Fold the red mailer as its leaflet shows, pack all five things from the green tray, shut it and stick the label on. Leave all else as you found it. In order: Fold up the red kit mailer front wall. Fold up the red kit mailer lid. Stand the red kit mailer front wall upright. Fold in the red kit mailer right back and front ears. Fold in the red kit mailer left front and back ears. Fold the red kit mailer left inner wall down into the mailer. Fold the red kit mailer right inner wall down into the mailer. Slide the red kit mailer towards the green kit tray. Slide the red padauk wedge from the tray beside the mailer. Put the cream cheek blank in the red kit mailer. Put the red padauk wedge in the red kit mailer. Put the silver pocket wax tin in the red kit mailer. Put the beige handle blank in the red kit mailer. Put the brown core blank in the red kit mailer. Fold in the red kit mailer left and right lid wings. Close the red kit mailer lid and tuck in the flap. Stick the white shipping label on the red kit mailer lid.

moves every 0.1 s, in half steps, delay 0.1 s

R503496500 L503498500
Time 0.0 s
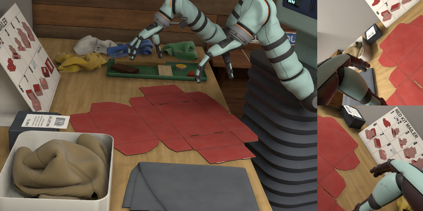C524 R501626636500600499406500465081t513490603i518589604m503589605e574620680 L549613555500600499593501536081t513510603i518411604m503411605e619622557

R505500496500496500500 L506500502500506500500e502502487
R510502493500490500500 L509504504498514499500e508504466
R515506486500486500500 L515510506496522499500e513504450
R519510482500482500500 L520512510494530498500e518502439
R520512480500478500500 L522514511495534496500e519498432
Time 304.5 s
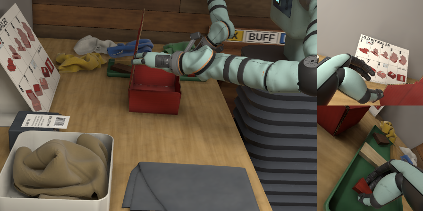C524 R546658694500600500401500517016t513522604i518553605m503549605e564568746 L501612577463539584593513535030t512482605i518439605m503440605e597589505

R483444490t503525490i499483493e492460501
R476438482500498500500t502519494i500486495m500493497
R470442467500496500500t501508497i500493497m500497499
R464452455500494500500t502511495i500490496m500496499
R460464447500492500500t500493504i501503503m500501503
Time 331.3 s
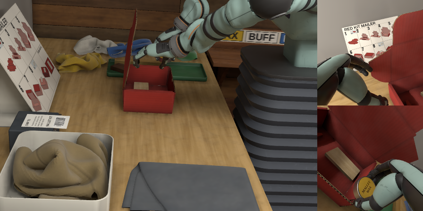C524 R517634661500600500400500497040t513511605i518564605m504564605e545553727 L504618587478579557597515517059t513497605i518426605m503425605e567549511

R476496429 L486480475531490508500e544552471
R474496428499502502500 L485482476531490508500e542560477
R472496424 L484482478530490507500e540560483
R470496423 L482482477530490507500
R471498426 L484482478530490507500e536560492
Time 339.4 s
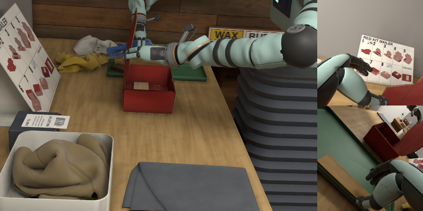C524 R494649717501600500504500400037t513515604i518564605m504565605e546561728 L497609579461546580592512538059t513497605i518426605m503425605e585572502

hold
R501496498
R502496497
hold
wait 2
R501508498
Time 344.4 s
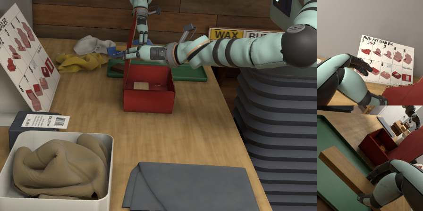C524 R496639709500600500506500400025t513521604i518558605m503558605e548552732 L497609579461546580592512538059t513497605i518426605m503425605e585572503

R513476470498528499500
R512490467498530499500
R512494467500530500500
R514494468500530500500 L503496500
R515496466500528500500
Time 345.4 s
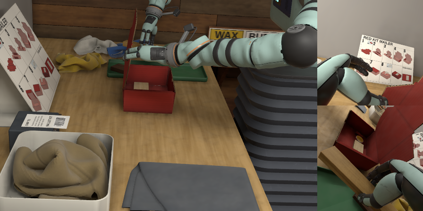C524 R502634692500600500452500412025t513521604i518558605m503558605e554538737 L497609579461546580592512538059t513497605i518426605m503425605e585572503

R514494465500530500500
R514494468498530499500
R513494470499528502500
R512494467500528500500
R512494467500530500500
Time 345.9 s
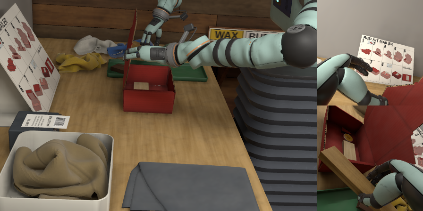C524 R505634683500600499430500429025t513521604i518558605m503558605e552534733 L497609579461546580592512538059t513497605i518426605m503425605e585572503

R514494468500530500500
R514494465500528500500
R514496461500528500500
R514496455500530500500
R514498445500528500500
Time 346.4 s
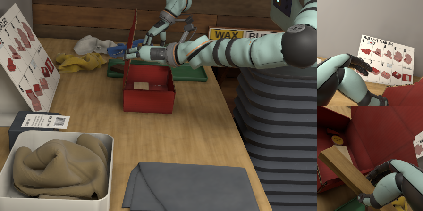C524 R509633673501600499412500452025t513521604i518558605m503558605e547532727 L497609578461546580592512538059t513497605i518426605m503425605e585572503

R512498431500528503500
R508496423500528503500
R506494419500526500500
R507496418500526500500
R508498419500526500500e474512408
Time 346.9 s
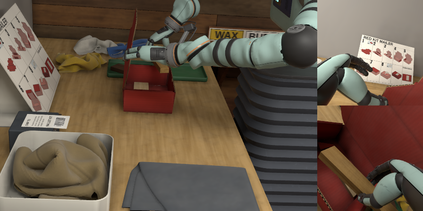C524 R511633653500600500403500477025t513521604i518558605m503558605e539536711 L497609578461546580592512538059t513497605i518426605m503425605e585572503

R508500419500526500500
R510502423499526502500
R510510450499518502500
R505514476
R502510494500502500500
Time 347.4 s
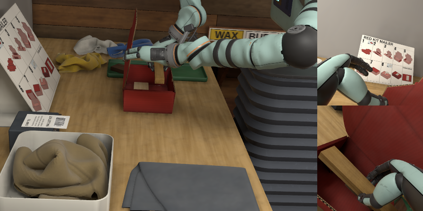C524 R513635634500600500400500497025t513521604i518558605m503558605e534541690 L497610578461546580592512538059t513497605i518426605m503425605e585572503

hold
R503498502
hold
hold
hold
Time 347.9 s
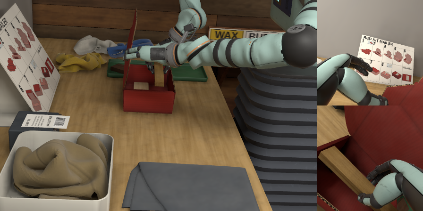C524 R513637634500600500400500498025t513521604i518558605m503558605e534542688 L497609578461546580592512538059t513497605i518426605m503425605e586572503

hold
R501498506
hold
hold
hold
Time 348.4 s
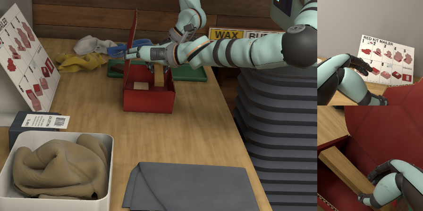C524 R513637634500600500400500498025t513521604i518558605m503558605e534542688 L497609578461546580592512538059t513497605i518426605m503425605e585572503

R503518502
R505540504e497534490
R505546504
R506548502
R506548502e500554503
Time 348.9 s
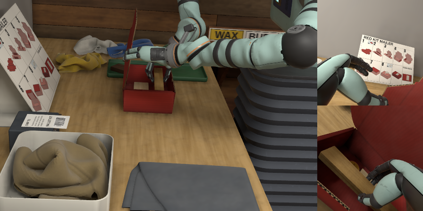C524 R513646634500600500400500498025t513521604i518558605m503558605e533548687 L497610578461546580592512538059t513497605i518426605m503425605e585572503

R505544504e503560512
R505528504
R503514502
R503510500
R502508501
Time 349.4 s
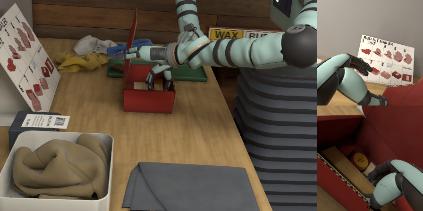C524 R514655635500600500400500498025t513521604i518558605m503558605e534560688 L497609578461546580592512538059t513497605i518426605m503425605e585572503

R502506501
R502506501
R503504502
hold
hold
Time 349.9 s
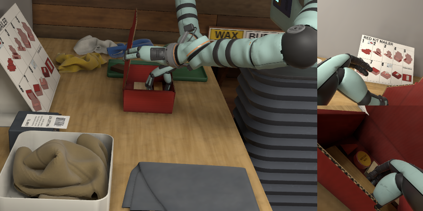C524 R514657634500600500400500498025t513521604i518558605m503558605e534562687 L497609578461546580592512538059t513497605i518426605m503425605e585572503

hold
R498498503
R496498502
R496498502
hold
hold
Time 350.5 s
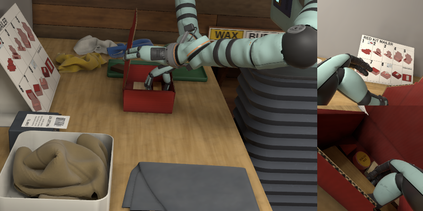C524 R513657635500600500400500498025t513521604i518558605m503558605e534562688 L497609578461546580592512538059t513497605i518426605m503425605e585572503

hold
Rt501509498i499494498m500497499
Rt500501500i500499500m500499500
Rt500499500i500501500m500501500
Rt500499500i500502500m500502500
Rt500499500i500502500m500503500
Rt500498500i500503500m500503500
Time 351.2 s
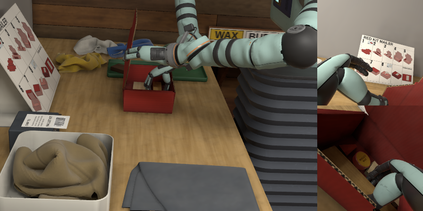C524 R513657635500600500400500498028t513518604i518559605m503559605e534562688 L497609578461546580592512538059t513497605i518426605m503425605e585572503

Rt500497500m500504500
Rt500498500
Rm500503500
hold
Rm500501500
hold
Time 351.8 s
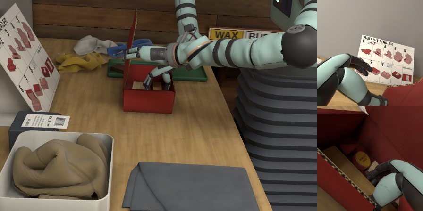C524 R513657635500600500400500498035t513516604i518562605m503564605e534562688 L497609578461546580592512538059t513497605i518426605m503425605e585572503

hold
R502474501
R502450501m500499500
R499428502i500501500e496442509
R498416506
R496420525500492500500
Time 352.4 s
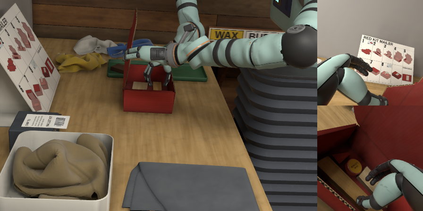C524 R512646635500600499400500498035t513516604i518562605m503563605e533555689 L497609578461546580592512538059t513497605i518426605m503425605e585572503

R494434541500486500500
R496460532m500500501
hold
hold
hold
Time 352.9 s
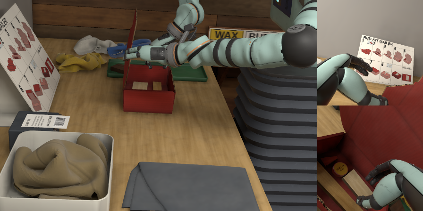C524 R511635641500600499400500492035t513516604i518563605m503563606e534543698 L497609579461546580592512538059t513497605i518426605m503425605e585572503

hold
hold
R497496540500488500500t500494500i499506500m500505500e508488536
R491496578500476500500t500489500i499511500m500511500
R492496594500472500500t500485500i500514500m500515500
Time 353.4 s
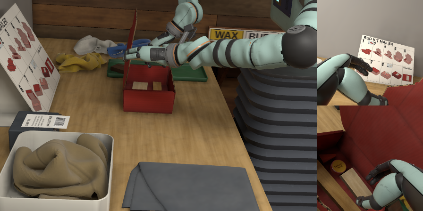C524 R510634646500600500401500485041t512513604i518566605m503566606e535542701 L497609578461546580592512538059t513497605i518426605m503425605e585572503

R494496595500472500500t500489500i500510500
R492496591500472500500e537480580
R490498590500472500500
R491498588498472499500
R487496588500472500500
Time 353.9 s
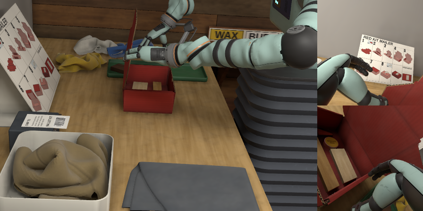C524 R507634671500600500409500459066t512500604i518578606m503579606e545538725 L497609579461546580592512538059t513497605i518426605m503425605e585573502

R478506583500470500500
R468512573500468500500
R460516563500466500500
R452520554500466500500
R446528542501468498500
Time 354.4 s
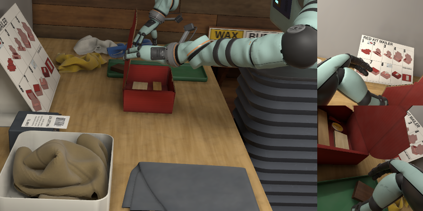C524 R500637690499600500423499436066t512500604i518578606m503579606e552538735 L497609579461546580592512538059t513497605i518426605m503425605e585572502

R442532527500468500500
R438538503500474500500
R440540483500482500500
R460536480499490502500
R482528487499496502500
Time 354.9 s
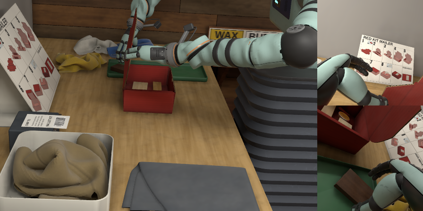C524 R482648694501600500444500417066t512500604i518578606m503579606e543552725 L496609579461547580592512538059t513497605i518426605m503425605e585572502

R496522495
R503518500
R506518499
R503518500
R503516500
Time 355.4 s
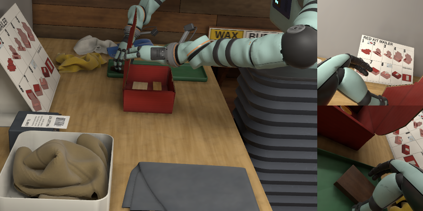C524 R481655693501600499445500417066t512500604i518578606m503579606e542560722 L497609579461546580592512538059t513497605i518426605m503425605e585572502

R504514501
R504508501
hold
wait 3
R501498498m500500499
hold
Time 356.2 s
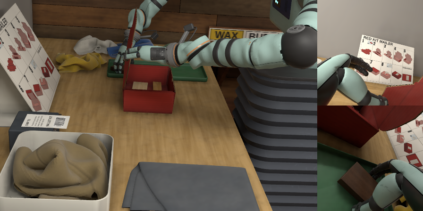C524 R481658693500600499445500417066t512500604i518578606m503579606e542563721 L497609578461546580592512538059t513497605i518426605m503425605e585572502

hold
R503496500
Rm500500501
Rt500503500i500498500m500496501
Rt500505500i500496500m500495500
Rt500505500i500496500m500495500
Rt500505500i500496500m500495500
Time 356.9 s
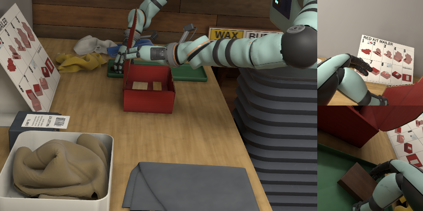C524 R481658693500600499445500417060t513503604i518575605m503575605e542563721 L497609578461546580592512538059t513497605i518426605m503425605e585572502

Rt500505500i500496500m500495500
Rt500505500i500496500m500495500
Rt500505500i500496500m500495500
Rt500499500i500496500m500499500
Rt500499500i500499500
Rt500507500i500497500m500498500
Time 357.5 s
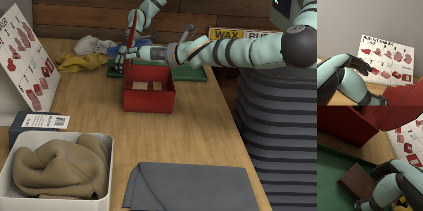C524 R481658693500600499445500417050t513507604i517569606m503570605e542563721 L497609578461546580592512538059t513497605i518426605m503425605e585572502

Rt501515499i500494499m500496499
Rt501519498i500490499m500494499
Rt501517498
R502494501t501517498i500489499m500492499
R502476501
R505456504500502500500m500493499
R519444512500504500500
R534438518500508500500
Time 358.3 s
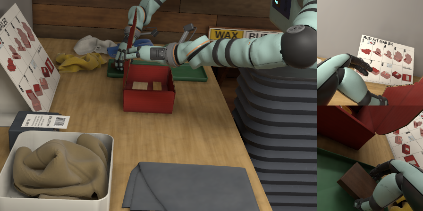C524 R481654693500600499444500417047t513509605i518569605m503569605e542559723 L496609579461546580592512538059t513497605i518426605m503425605e585572502

R548440523500516500500
R558448519500520500500
R557458500498526499500
R552468481500532497500
R548476466500532497500
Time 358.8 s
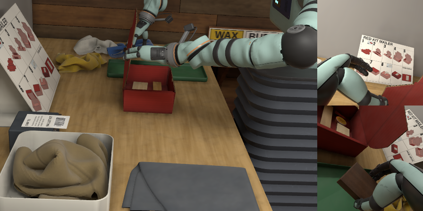C524 R492641697499600500434499425047t513509605i518569605m503569605e551541734 L497609579461546580592512538059t513497605i518426605m503425605e585572502

R544478458501532498500
R539480454500532500500
R533482450500532500500
R522486441498532499500
R510490430500530500500
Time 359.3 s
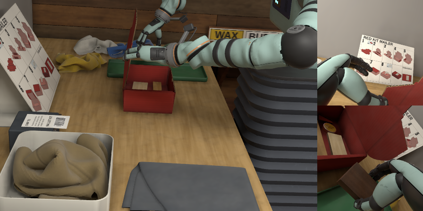C524 R504634685500600500412500452047t513509605i518569605m503569605e553536736 L497609578461546580592512538059t513497605i518426605m503425605e585572502

R502494424500530500500e456510445
R499496422500528500500
R497496420500528500500
R497494420500528500500e459510422
R499494422500526500500
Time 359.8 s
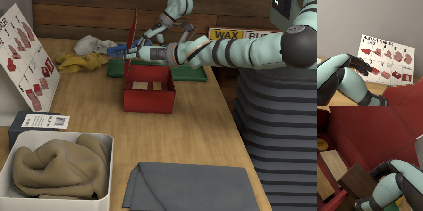C524 R505634665500600499402500479047t513509605i518569605m503569605e542539721 L496609578461546580592512538059t513497605i518426605m503425605e585572502

R496500425502526501500
R487518438500522503500
R480538453499516502500e481540436
R481556476500510500500
R482564494
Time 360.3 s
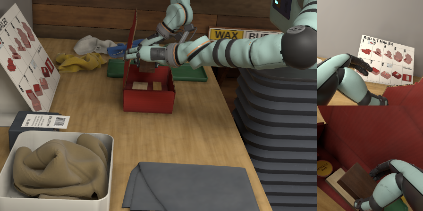C524 R502638646500600500400500501047t513509605i518569605m503569605e534545700 L497609578461546580592512538059t513497605i518426605m503425605e585572502

R489554502
R495538504499498502500
R499522504
R503512502
R502508501
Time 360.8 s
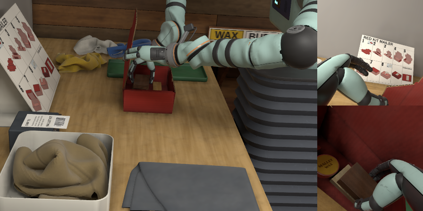C524 R499651645500600500400500502047t513509605i518568605m503569605e534557696 L497609578461546580592512538059t513497605i518426605m503425605e585572502

R502506501
R502508501
R500508503
hold
R503498502
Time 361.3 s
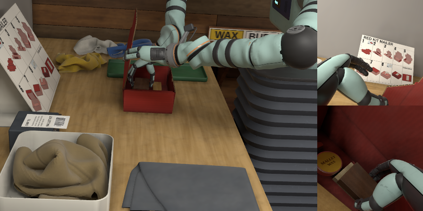C524 R499654645500600500400500502047t513509605i518568605m503569605e534559696 L497609578461546580592512538059t513497605i518426605m503425605e585572502

hold
hold
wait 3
Re499496494
R502496504
hold
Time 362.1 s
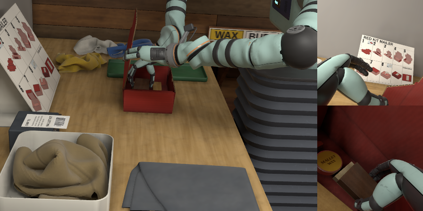C524 R499654645500600500400500502047t513509605i518568605m503569605e534559696 L497609578461546580592512538059t513497605i518426605m503425605e585572502

hold
R502498501
Rt500518498m501493499
R502500501
R503500500
hold
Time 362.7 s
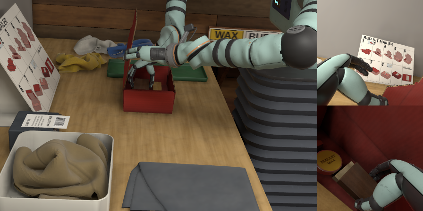C524 R499655645500600500400500502047t512510605i518569605m504569605e534559695 L497609578461546580592512538059t513497605i518426605m503425605e585572502

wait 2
Rt500509499i499495499m500496499
Rt501500500i500499500m500499500
Rt500499500i500501500m500501500
Rt500499500i500502500m500502500
Rt500499500i500502500m500503500
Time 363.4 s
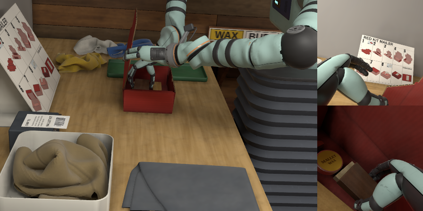C524 R499655645500600500400500502050t513507605i518569605m504570606e534559695 L497609578461546580592512538059t513497605i518426605m503425605e585572502

Rt500498500i500503500m500503500
Rt500496500i500504500m500504500
hold
Rt500498500
Rm499501500
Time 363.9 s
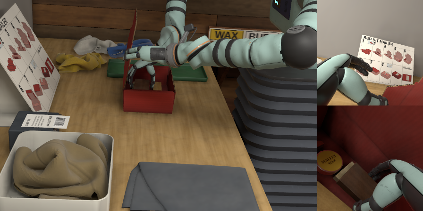C524 R499655645500600500400500502057t512504605i518574605m504574605e534559695 L497609578461546580592512538059t513497605i518426605m503425605e585572502

hold
hold
R503474502 L503498502497504508500
R508446503 L502498504492508514500e514534505
R515426504 L499496504490512520500
R517416508500496500500e504432521 L502498504488514526500
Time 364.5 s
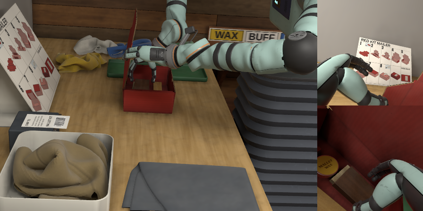C524 R500647645500600500400500502059t512504605i518575605m503575605e534555697 L496610579461547579592520533059t513497605i518426605m503425605e587575502

R517424520500486500500 L502500504487514528500e524564515
R517438530500476500500 L499498504488512526500
R512464524501482498500 L500498503492508517500
hold
hold
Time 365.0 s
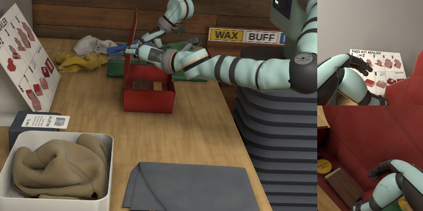C524 R503632650499600500401499489059t512504605i518575605m503575605e536540706 L496610579461547579589541520059t513497605i518426605m503425605e592588505

L502496501
hold
hold
R507488520498484499500t500505500i500494500m500494500 L502496504496506512500t500494500i500506500m500506500
R511478536498468499500t500510500i500488500m500489500 L504498505489512524500t500488500i500512500m500511500
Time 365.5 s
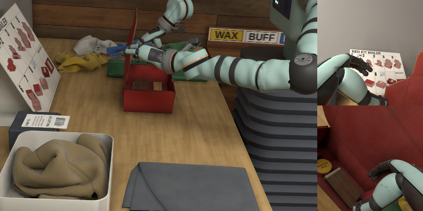C524 R503632650500600500401500488059t512504605i518574605m503575605e536540706 L496610579460546579589542520058t513496605i518426605m503425605e592588506

R510478543499464502500t500511500m500489500 L504498505487514528500t500497500i500502500m500501500
R509480542499464502500t500504500i500495500m500495500e524476548 L502498504487516528500t500493500i500504500m500502500
R508480539500464500500t500503500i500498500m500497500 L500500503487516528500t500498500i500504500m500504500
R508480539501464498500t500499500m500499500 L499500502487514528500t500496500m500505500
R507480540500466500500t500504499i500497499m500498499 L502498501487514528500t500497500m500505500
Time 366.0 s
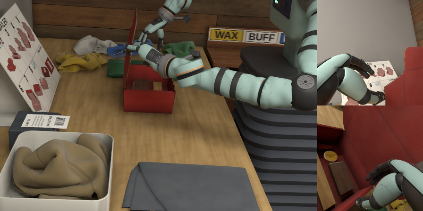C524 R505627660500600500411499455038t513513605i518563605m503564606e543534720 L496611579460546579576565501040t513487605i518436605m503434605e596602513

R507478540499466502500t500502500i500499500m500499500 L502498504487514528500t500496500i500502500m500501500
R507480538500464503500t500504500i500498500m500498500 L502498504487514528500t500499500i500501500m500502500
R505482534499464504500t501508499i500495500m500497500 L500498503487514528500t500497500i500502500
R502484531500466507500t500501500i500501500m500501500 L500498503488514526500t499500500i500499500m500501500
R501486528500466507500t500498500m500501500 L500500503485514526500t500500499i500499500
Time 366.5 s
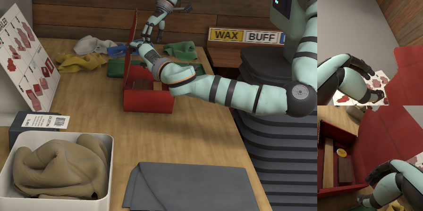C524 R506622670496600499431497428028t513519604i518559605m503561605e551527729 L495611580458545579555581483033t513483605i518439605m503437605e595610521

R499486524498466509500 L500500503485516526500t500501500
R500486523500468510500 L502498501487516528500
R500486523500468513500 L502496501487514528500
R499486522498466513500 L500498503488514526500
R498488519498466513500 L500498503486516525500
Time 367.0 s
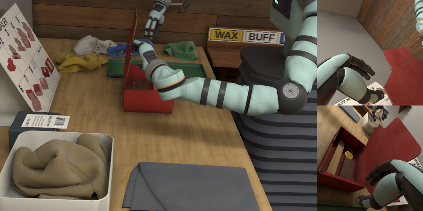C524 R505619677487599496458490410034t513516604i518563605m503562605e555525733 L495611580458545579529589465034t513484605i518437605m503438605e590610525

R498490519499468512500 L500498503485516526500
R498490519498468513500 L502498501487514528500
R497490518499468514500 L502498501487514528500
R497490518499468514500 L502498501485516526500
R496488519498468513500 L502498501484516525500
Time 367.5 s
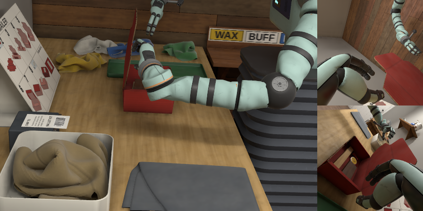C524 R504617681477597489487486402034t513516604i518563605m503562605e558527738 L494612581458544579503588453034t513484605i518437605m503438605e583607526

R497488520498468513500 L502498501485514526500
R498490519496468515500 L503498502485514526500
R498490516498468516500 L502498504485514526500
R498488516499468514500 L502498501485514526500
R496488515496468515500 L502498501485516526500
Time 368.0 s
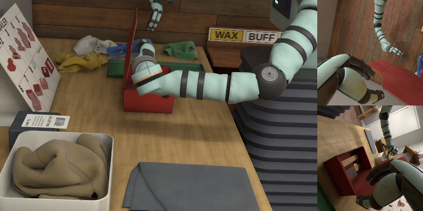C524 R502614686468592478523484404034t513516604i518563605m503562605e559531740 L494612581457544579472576442034t513484605i518437605m503438605e576602526

R495490514496468515500 L502498501485516526500
R493490512497470518500 L502496501485514526500
R494492511497470518500 L502498501485514526500
R494490511494470518500 L502498501485514526500
R494492508494472518500 L500496503485514526500
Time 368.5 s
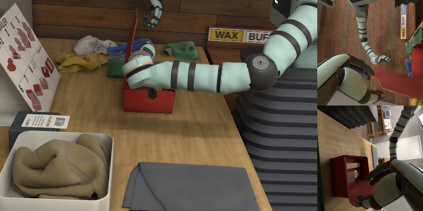C524 R500612689463586464552487416034t513516604i518563605m503562605e558534741 L494612582457544579446557439034t513484605i518437605m503438605e571597526

R494494505493472520500 L502498501484516525500
R492496501490472520500 L502498501484516525500
R490496497490474520500 L502498504485514526500
R489496494489474522500 L503498502485514526500
R489500492488476523500 L503496502485516526500
